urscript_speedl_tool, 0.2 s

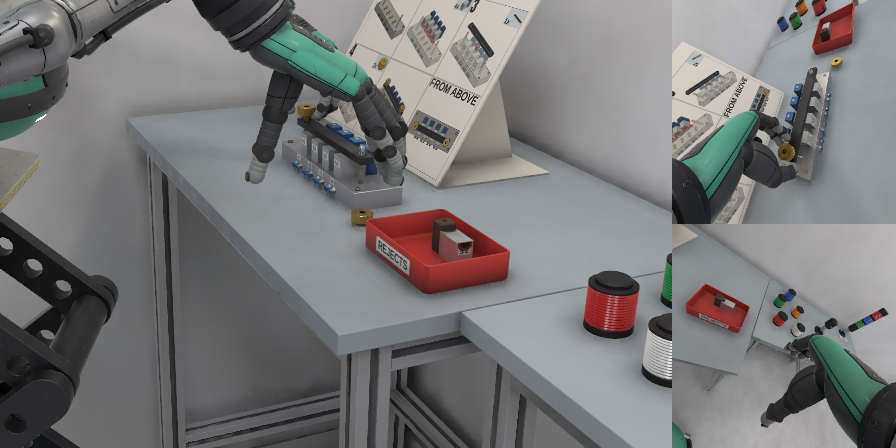R -6 280 851, 0 100 0, 98 0 18, 96, tips 15 -12 123, 21 106 124, 4 106 125, -13 107 122, -28 104 102. L -36 382 1445, -1 100 0, -91 0 41, 35, tips 15 -22 124, 23 -72 125, 7 -71 125, -10 -40 66, -21 -39 60. Camera 466, 1 36 93, 100 -2 0

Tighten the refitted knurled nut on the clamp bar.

speedl(in_tool([0.000, 0.000, 0.000, 0.00, 0.00, 0.00]), a=5) # right
rq_move(0) # right
set_thumb([0.000, 0.000, 0.000]) # right
set_index([0.000, 0.000, 0.000]) # right
set_middle([0.000, 0.000, 0.000]) # right
set_ring([0.000, 0.000, 0.000]) # right
set_little([0.000, 0.000, 0.000]) # right
speedl(in_tool([0.000, -0.002, 0.000, 0.01, 0.00, -1.67]), a=5) # left
rq_move(163) # left
set_thumb([0.000, 0.000, 0.000]) # left
set_index([0.000, 0.000, 0.000]) # left
set_middle([0.000, 0.000, 0.000]) # left
set_ring([0.000, 0.000, 0.000]) # left
set_little([0.000, 0.000, 0.000]) # left
